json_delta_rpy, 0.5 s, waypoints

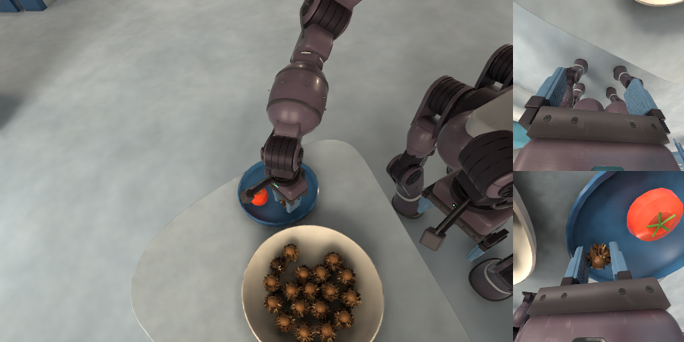R 625 -205 440, 3 1 -100, 18 -98 -1, 35. L 452 78 583, 0 0 -100, 0 -100 0, 94. Camera 804 179 1113, -18 -59 -78, -88 46 -15

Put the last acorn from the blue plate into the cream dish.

{"right": {"position": {"x": 0.1, "y": -0.1, "z": 52.0}, "grip": 0.32}, "left": {"position": {"x": 0.0, "y": 0.0, "z": 0.1}}}
